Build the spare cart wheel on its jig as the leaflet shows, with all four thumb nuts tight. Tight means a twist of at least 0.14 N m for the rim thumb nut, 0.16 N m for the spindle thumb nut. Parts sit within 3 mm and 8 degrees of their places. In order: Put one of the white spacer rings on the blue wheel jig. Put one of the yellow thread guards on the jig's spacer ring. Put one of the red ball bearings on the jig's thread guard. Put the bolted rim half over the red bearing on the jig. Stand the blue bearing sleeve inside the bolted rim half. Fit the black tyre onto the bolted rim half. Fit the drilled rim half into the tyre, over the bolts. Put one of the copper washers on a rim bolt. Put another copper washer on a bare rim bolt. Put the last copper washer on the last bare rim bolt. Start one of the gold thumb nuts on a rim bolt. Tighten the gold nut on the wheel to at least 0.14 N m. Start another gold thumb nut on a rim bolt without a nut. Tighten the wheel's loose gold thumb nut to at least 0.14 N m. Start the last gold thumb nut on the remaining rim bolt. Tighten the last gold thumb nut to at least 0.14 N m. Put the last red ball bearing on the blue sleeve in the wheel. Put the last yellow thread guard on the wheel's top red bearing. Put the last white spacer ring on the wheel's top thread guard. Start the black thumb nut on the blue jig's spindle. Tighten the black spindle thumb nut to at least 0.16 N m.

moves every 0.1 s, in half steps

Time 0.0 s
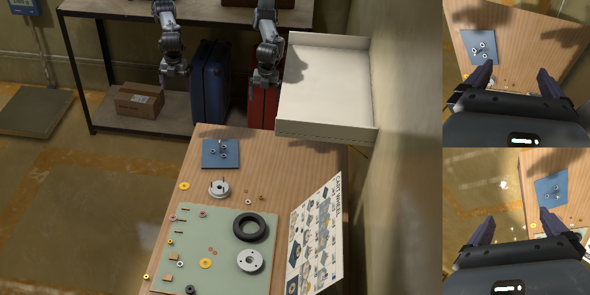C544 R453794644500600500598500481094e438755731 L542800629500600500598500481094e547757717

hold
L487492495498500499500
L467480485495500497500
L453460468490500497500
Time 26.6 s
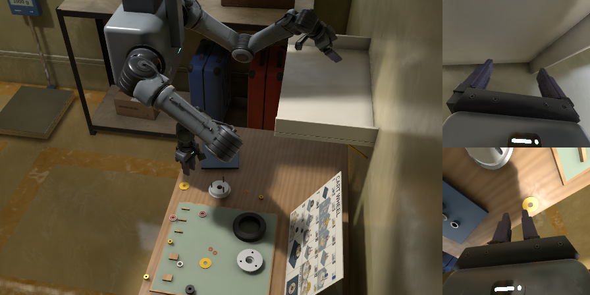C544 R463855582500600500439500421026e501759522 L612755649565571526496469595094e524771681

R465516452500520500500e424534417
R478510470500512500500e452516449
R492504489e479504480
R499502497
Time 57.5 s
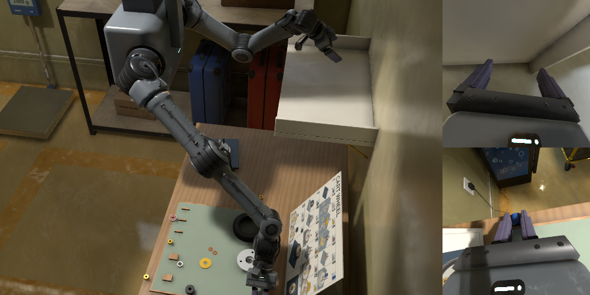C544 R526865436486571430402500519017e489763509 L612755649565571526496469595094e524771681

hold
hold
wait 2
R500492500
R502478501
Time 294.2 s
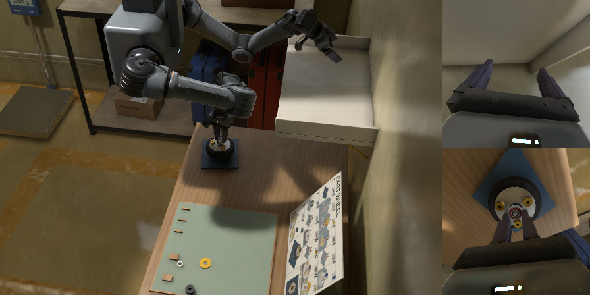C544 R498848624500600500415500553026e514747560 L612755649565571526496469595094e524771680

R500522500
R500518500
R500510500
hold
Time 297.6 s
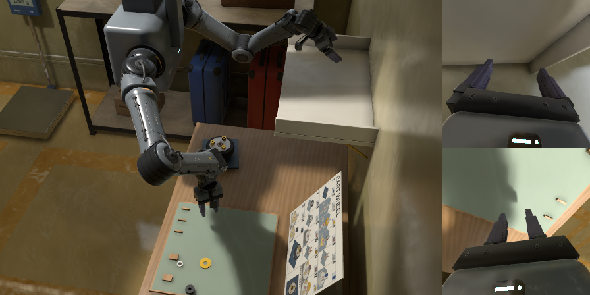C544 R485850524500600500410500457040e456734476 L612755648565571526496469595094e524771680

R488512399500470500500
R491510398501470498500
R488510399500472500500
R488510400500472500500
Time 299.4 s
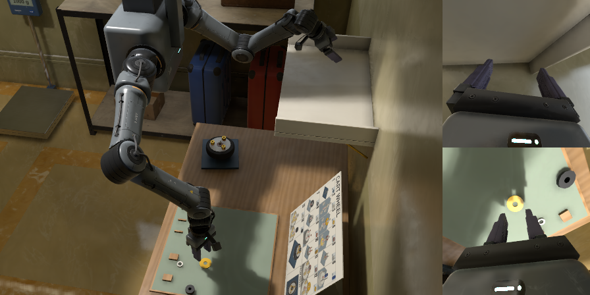C544 R480854485500600500433500426040e434727472 L612755649565571526496469595094e524771680

hold
hold
hold
R500502500
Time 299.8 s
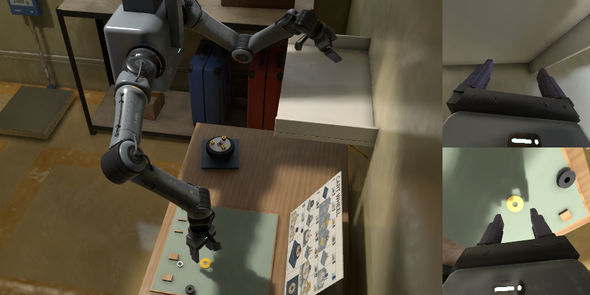C544 R480854485500600500433500426058e434727472 L612755649565571526496469595094e524771680

R500516500
R502532501
R502542501
R503542499
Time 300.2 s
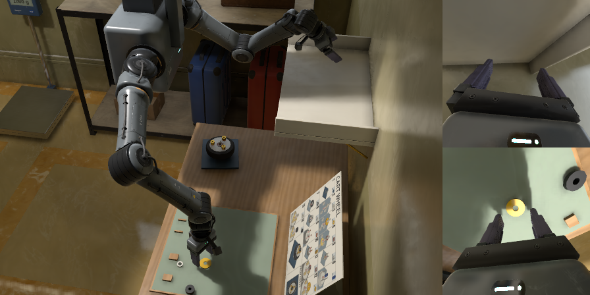C544 R481862485500600500433500426058e438730472 L612755649565571526496469595094e524771680

R501534498
R500526500
R500514500
hold
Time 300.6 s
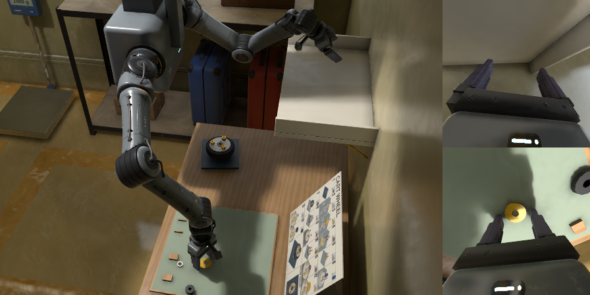C544 R481866485500600500433500426058e442733473 L612755649565571526496469595094e524771680

hold
R500500500500500500473
hold
hold
hold
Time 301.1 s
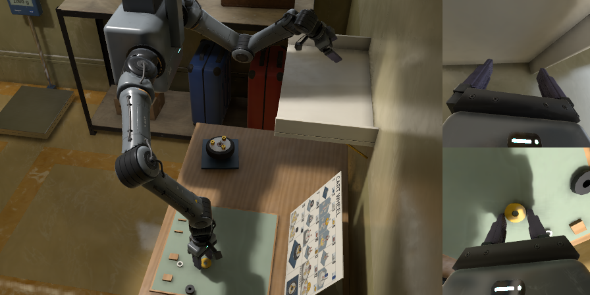C544 R481866485500600500433500426040e442733473 L612755649565571526496469595094e524771680

hold
hold
R500496500
R500482500500498500500
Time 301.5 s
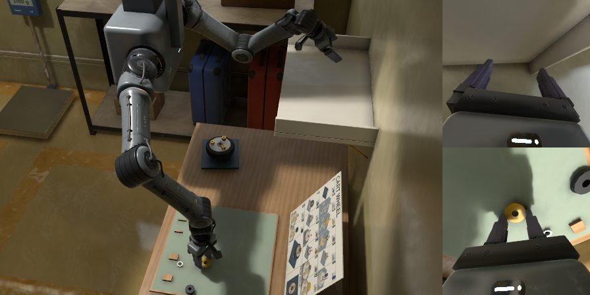C544 R481866485500600500433500426039e442733473 L612755649565571526496469595094e524771680

R500464504498496499500
R500444525500488500500
R502432551500480500500
R503442574500480500500
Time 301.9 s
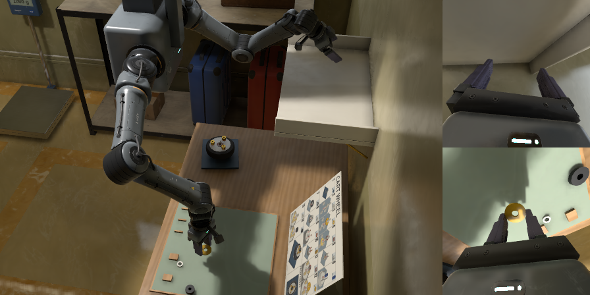C544 R481853492501600500441500419039e435728472 L612755648565571526496469595094e524771680

R504460590500482500500
R505474600499484502500
R506482603501488503500
R505488605502488501500e563516509
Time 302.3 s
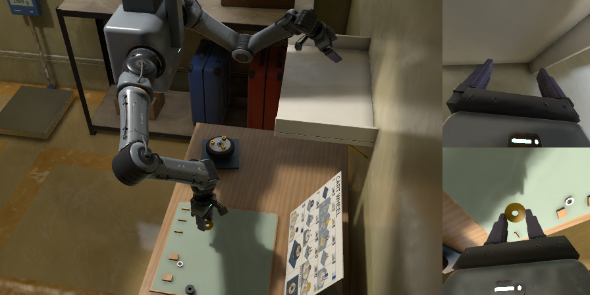C544 R483847514500600500450500413039e441730473 L612755649565571526496469595094e524771680

R503492604500488500500e574522515
R506494603500488500500e582528521
R503496604502486501500e589530529
R503496604500486500500e596534540
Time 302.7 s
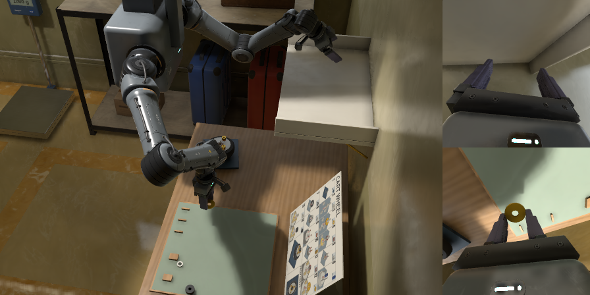C544 R484846537500600500460500408039e459735477 L612755649565571526496469595094e524771680

R505494605500486500500e601536552
R505494605500486500500e602536564
R503496604500486500500e601536574
R503496604500486500500
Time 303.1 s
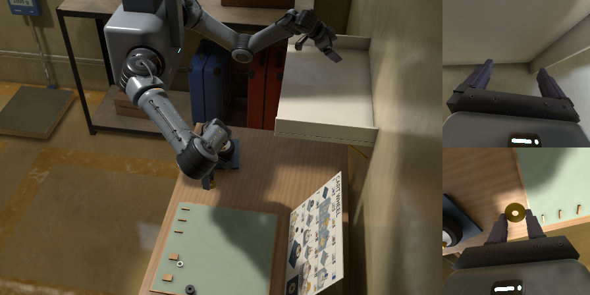C544 R485845560500600500470500405039e481743490 L612755649565571526496469595094e524771680

R505496605500486500500
R506496603500486500500
R506494603500486500500e573520609
R503494604499486502500e577498618
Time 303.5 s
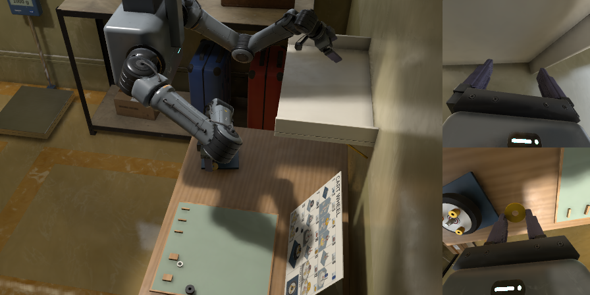C544 R487844581500600500479500402039e500750513 L612755649565571526496469595094e524771680

R505496605500486500500e572482629
R506496603500486500500e556480625
R503494601500486500500e537488617
R503494597502488501500e529476611
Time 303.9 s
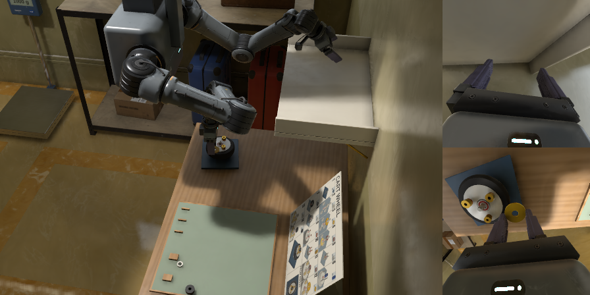C544 R488843606500600500491500400039e513747540 L612755649565571526496469595094e524771680

R504496586502488501500e517480595
R504496561500490500500
R501498537
R500498516
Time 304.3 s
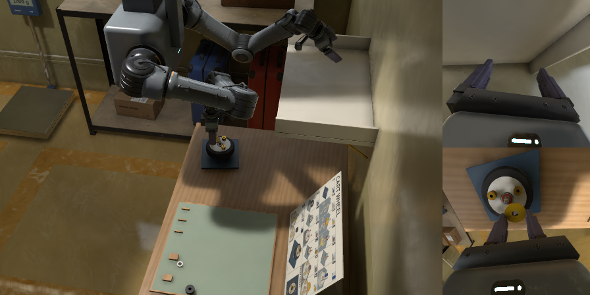C544 R489842618500600500496500400039e515745556 L612755649565571526496469595094e524771680

hold
hold
hold
R511506508
R522512514
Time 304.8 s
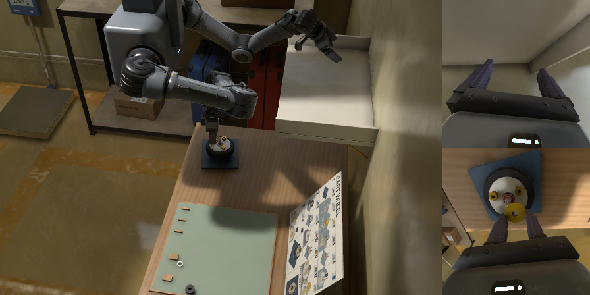C544 R490843619500600500496500400039e515745556 L612755648565571526496469595094e524771680

R523514517
R518516512
R511520506
R502520501
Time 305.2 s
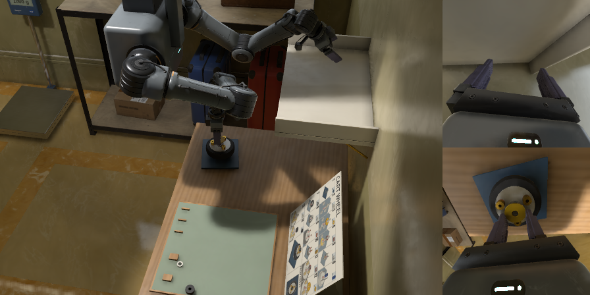C544 R494847621500600500496500400039e515746558 L612755649565571526496469595094e524771680

R500518500
R500518500
R500518500
R500516500
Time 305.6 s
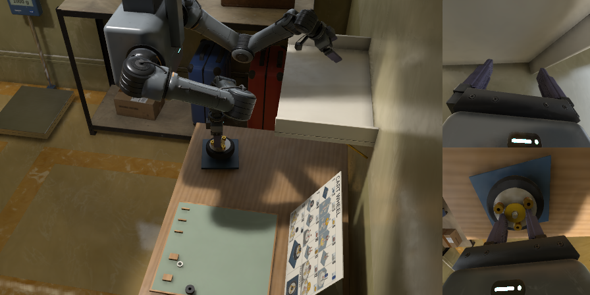C544 R494851621500600500496500400039e514749559 L612755649565571526496469595094e524771680

hold
R500502500
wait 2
R500500500500500500515
R500500500500500500513
hold
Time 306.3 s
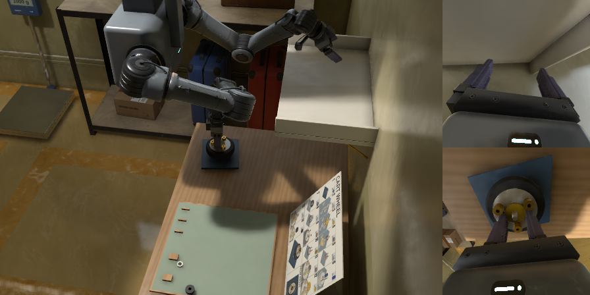C544 R494852621500600500496500400039e514749559 L612755649565571526496469595094e524771680

hold
hold
hold
R500490500
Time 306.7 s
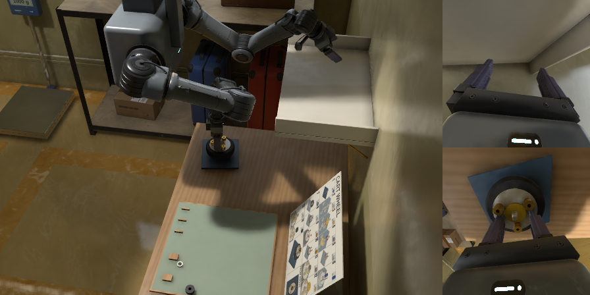C544 R494852621500600500496500400052e514749559 L612755649565571526496469595094e524771680

R500474500
R499462493500502500500
R495460479500506500500
R491472454500510500500
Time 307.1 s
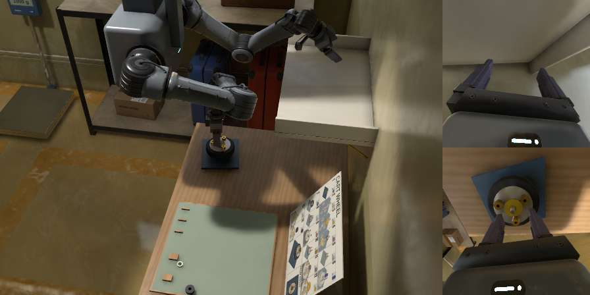C544 R493845619500600500494500400052e515746556 L612755649565571526496469595094e524771680

R485488422500512500500
R479500403500512500500e495490411
R478506397500512500500e488490408
R480508398500514500500
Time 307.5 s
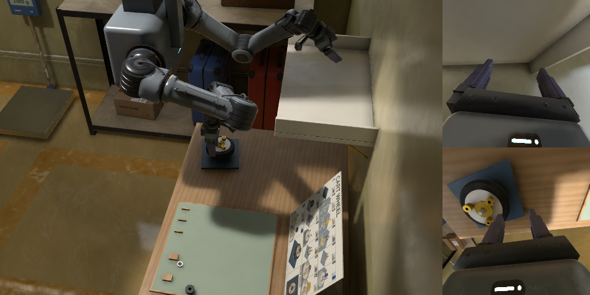C544 R489844600500600500485500401052e513743537 L612755648565571526496469595094e524771680

R480508398499514502500
R478510397499514502500
R478510397500514500500
R478508397500514500500e431494384
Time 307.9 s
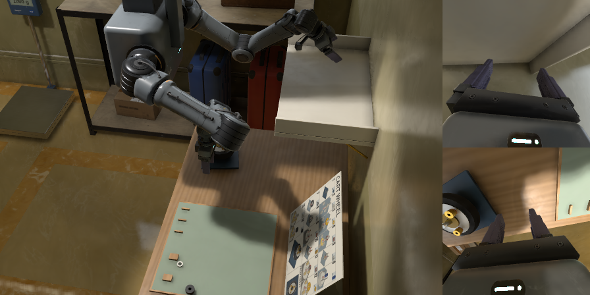C544 R484846577500600500474500404052e504742514 L612755649565571526496469595094e524771680

R478508397500514500500e400508374
R478510397500514500500e382506378
R478510397500514500500e371494390
R480508397500514500500e364484407
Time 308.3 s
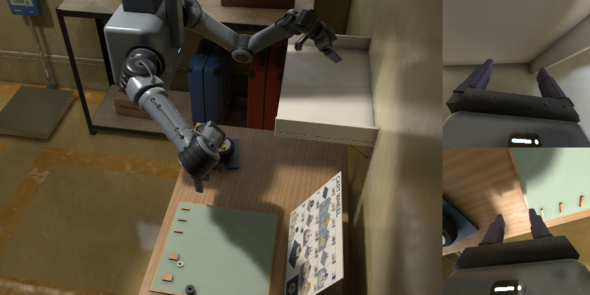C544 R479847558500600500465500406052e479742488 L612755649565571526496469595094e524771680

R479510396500514500500e371470424
R478510397500514500500e377464441
R480508398500514500500e374468455
R478508397498514499500
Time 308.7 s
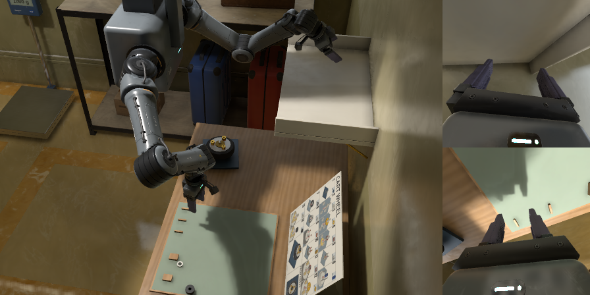C544 R474849532500600500453500411052e450735475 L612755649565571526496469595094e524771680

R478508397498514499500
R480508397500514500500
R480508397500514500500
R478508397500514500500
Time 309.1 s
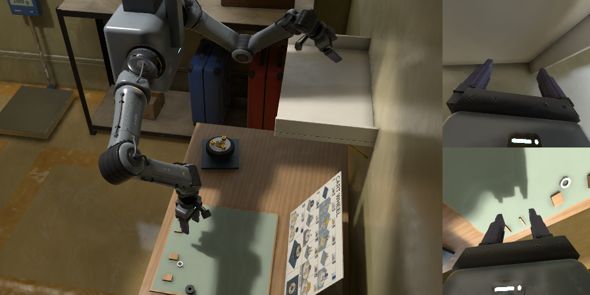C544 R469851509500600500444500417052e430728472 L612755649565571526496469595094e524771680

R477508399500514500500
R479508403500514500500
R483508409501514498500
R485506426500510500500
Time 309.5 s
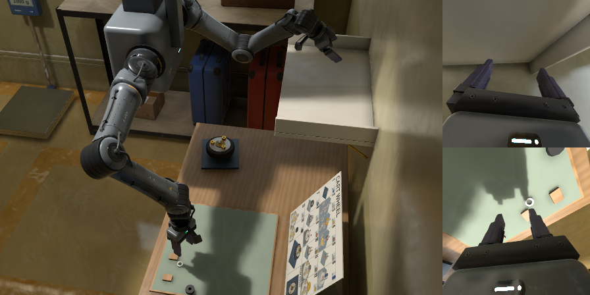C544 R464853488500600500436500423052e420723473 L612755649565571526496469595094e524771680

R490504451498506499500
R495502475498504499500
hold
R501500498
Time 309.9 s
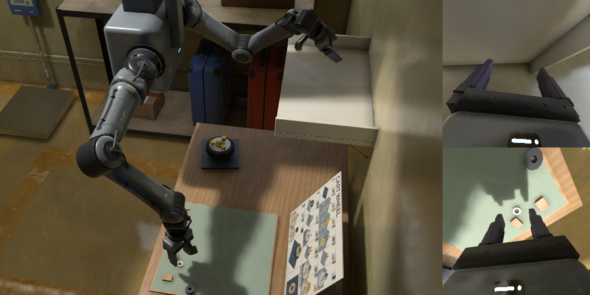C544 R462854481500600500433500426052e419723473 L612755649565571526496469595094e524771680

hold
hold
R500516500500500500485
R500534500
R501542498
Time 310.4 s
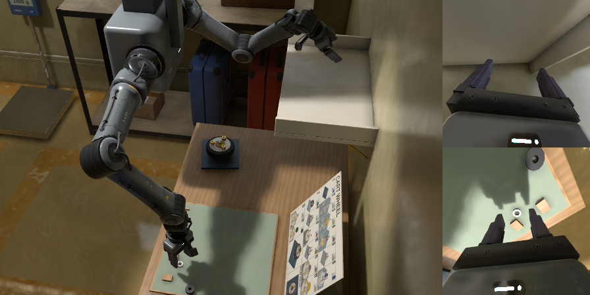C544 R462857480500600500433500426052e422724473 L612755649565571526496469595094e524771680

R500542500
R500534500
R500526500
R500514500
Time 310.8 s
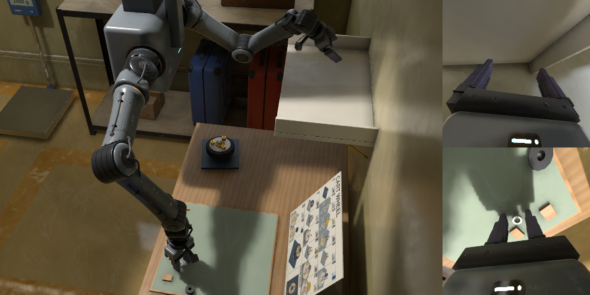C544 R462865480500600500433500426037e428729472 L612755649565571526496469595094e524771680

hold
hold
R499500497500500500473
R499500497
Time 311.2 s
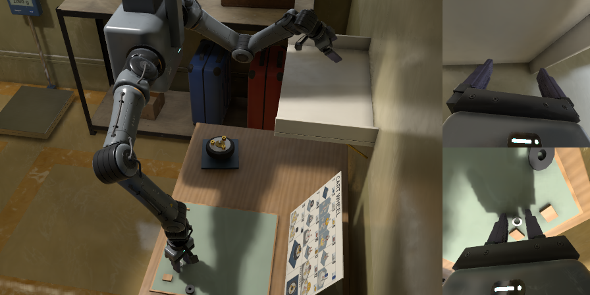C544 R462866480500600500433500426037e428729472 L612755649565571526496469595094e524771680

hold
R500496500
R500482500
R500464504500502500500
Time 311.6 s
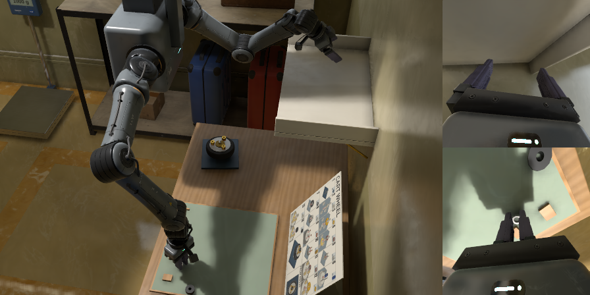C544 R462863480500600500433500426010e427728472 L612755649565571526496469595094e524771680

R505444525500506500500
R512434550502510501500
R518444573502510501500
R520458590500508500500
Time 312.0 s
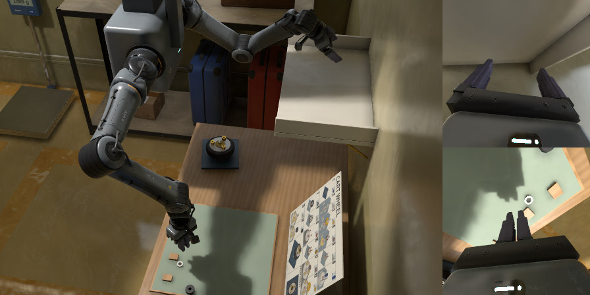C544 R465850493500600500428500430010e420723473 L612755648565571526496469595094e524771680

R520472599500506500500
R521482600500506500500
R523490601500506500500
R522494603502506501500
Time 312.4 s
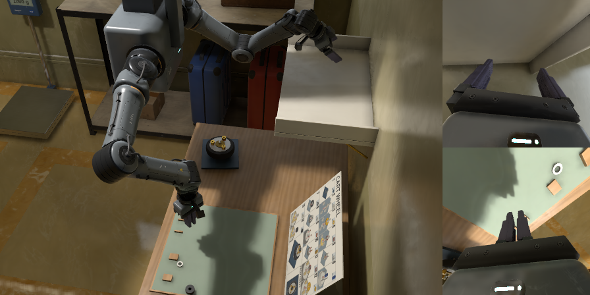C544 R470846515500600500425500434010e428727472 L612755649565571526496469595094e524771680

R522496603502506501500e589536507
R523496601500506500500
R523494601500506500500
R520496603499506502500
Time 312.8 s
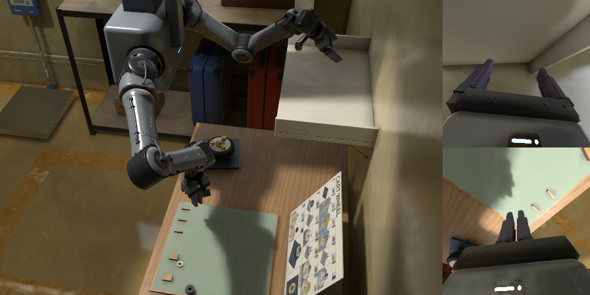C544 R475845537500600500422500437010e449736475 L612755649565571526496469595094e524771680

R522496603500506500500
R525496602500506500500e618546559
R521496600500508500500e619542575
R521494600500508500500
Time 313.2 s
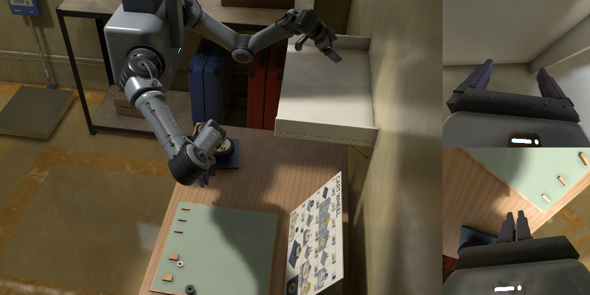C544 R481844560501600500419501441010e475747488 L612755649565571526496469595094e524771680

R520496602500506500500
R522496603502506501500e603512609
R522496603501508503500e609484619
R523494601499508502500e596476626
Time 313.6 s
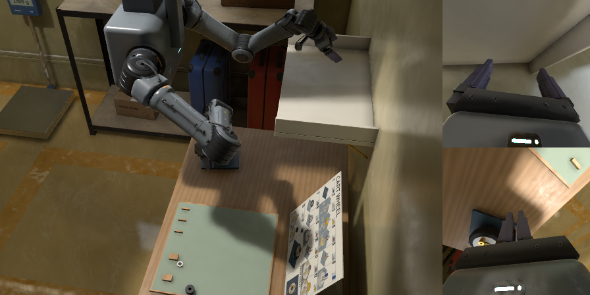C544 R485843579500600500417500445010e499750511 L612755649565571526496469595094e524771680

R520494602500506500500e573482623
R520494602500506500500e557480619
R521494600500506500500e543480614
R522496598500506500500e527492603
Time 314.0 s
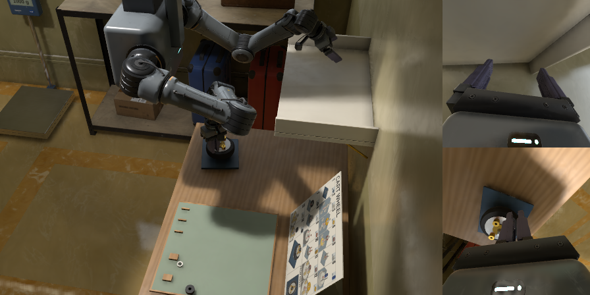C544 R491842604500600500414500449010e513746537 L612755649565571526496469595094e524771680

R520496594500506500500e519488596
R517496584500506500500e515478587
R514496559e506486560
R508498536e502496530
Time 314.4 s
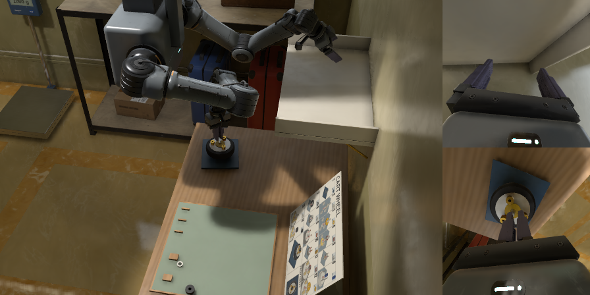C544 R495841620500600499412500453010e516743556 L612755649565571526496469595094e524771680

R503500515
hold
hold
hold
R494490511500502500540
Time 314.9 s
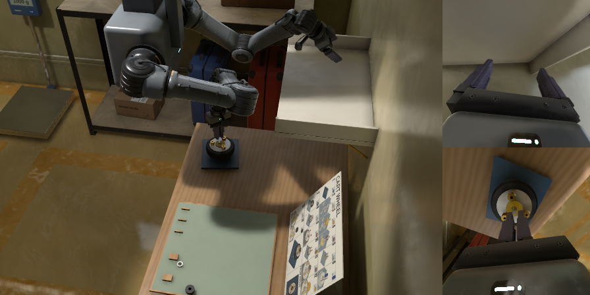C544 R495841621500600500412500452010e516743558 L612755649565571526496469595094e524771680

R489482521500502500540
R486486526500500500540
R488496523500500500540
R492500514500500500532
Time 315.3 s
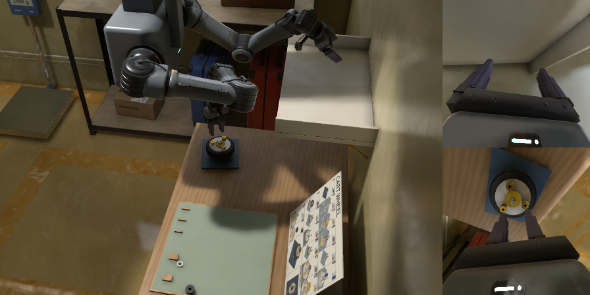C544 R493839626500600500412500453044e516743563 L612755649565571526496469595094e524771680

hold
hold
hold
hold
hold
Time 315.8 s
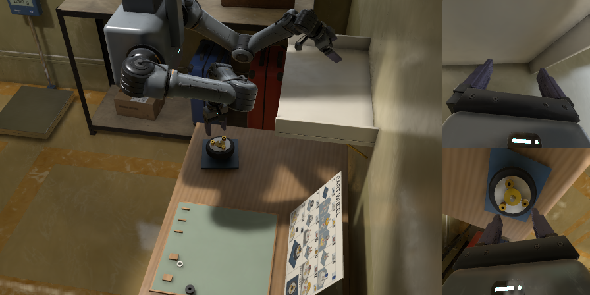C544 R492839627500600500412500453062e516743563 L612755649565571526496469595094e524771680

R498488492500498500475
R496480478500496500500e510468485
R492486448500496500500e513458466
R484496419500494500500e510470439
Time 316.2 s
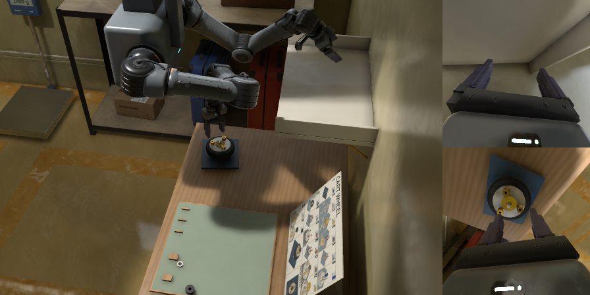C544 R491836619500600500413500451050e517737560 L612755649565571526496469595094e524771680

R479506403500494500500e503488418
R481512399500494500500e493506403
R480514401500494500500e485512401
R480514401500492500500
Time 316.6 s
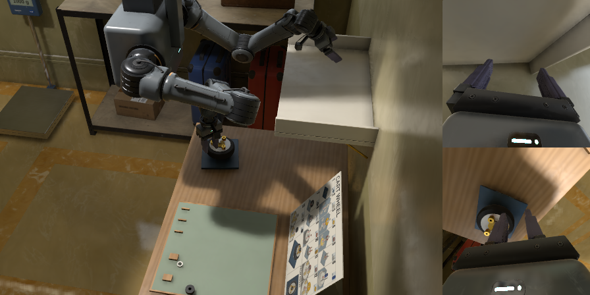C544 R486838597500600500416500446037e516737540 L612755649565571526496469595094e524771680

R481514399500492500500
R481512399499494502500
R480514401499494502500e442512379
R480514401500494500500e416524364
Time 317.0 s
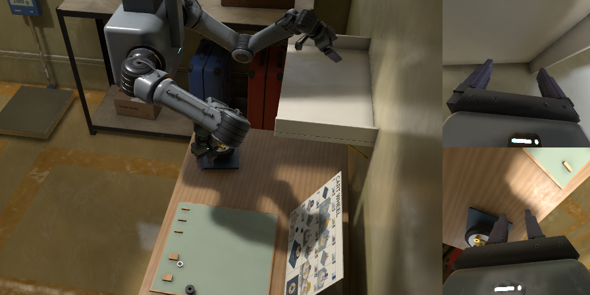C544 R482841575500600500419500442037e506738515 L612755649565571526496469595094e524771680

R479514400500494500500e392524363
R481514399500494500500e372516370
R481514399500494500500e367498388
R481514399500492500500e360488405
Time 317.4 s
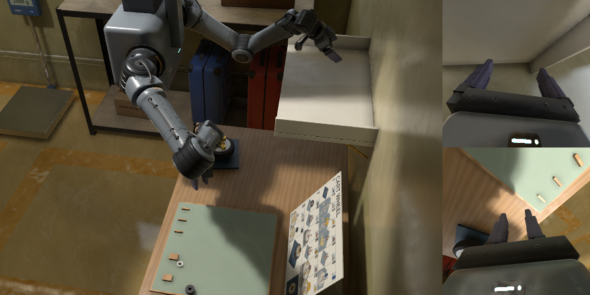C544 R477844555500600500421500439037e479741488 L612755649565571526496469595094e524771680

R481514399500492500500
R480514398500494500500
R480512401501494498500
R482514402501492498500
